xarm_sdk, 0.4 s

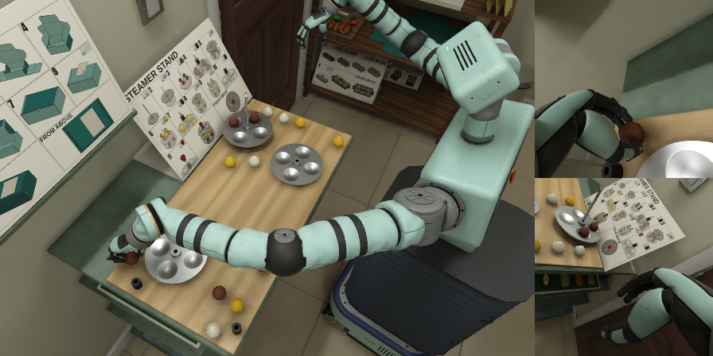R 642 -227 1027, 0 0 -100, 71 71 0, 45, tips 12 11 105, 20 68 105, 5 68 106. L 631 622 901, 0 0 -100, -70 -71 0, 27, tips 13 -20 104, 20 -59 105, 5 -61 105. Base. Camera 125 767 1795, 33 -49 -81, -81 -58 1
right.set_servo_cartesian([642.4, -226.6, 1027.3, -180.0, -0.2, 135.2])
right.set_gripper_position(470)
right.move_thumb(12.5, 10.8, 104.9)
right.move_index(20.4, 67.7, 105.3)
right.move_middle(5.3, 68.2, 105.7)
left.set_servo_cartesian([631.1, 621.9, 900.6, -179.8, -0.2, -44.8])
left.set_gripper_position(290)
left.move_thumb(12.6, -19.7, 104.0)
left.move_index(19.9, -59.0, 104.6)
left.move_middle(5.3, -60.5, 104.8)
base.move(0.0, 0.0, 0.0)

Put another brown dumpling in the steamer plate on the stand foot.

right.set_servo_cartesian([642.3, -226.9, 1027.3, -180.0, -0.2, 135.2])
right.set_gripper_position(475)
right.move_thumb(12.6, 10.9, 104.9)
right.move_index(20.3, 67.9, 105.3)
left.set_servo_cartesian([636.3, 527.6, 922.6, -180.1, -0.3, -44.8])
left.set_gripper_position(130)
left.move_thumb(12.5, -29.2, 102.1)
left.move_index(19.7, -53.6, 104.3)
left.move_middle(5.3, -54.5, 103.8)
base.move(0.2, 0.0, 0.0)
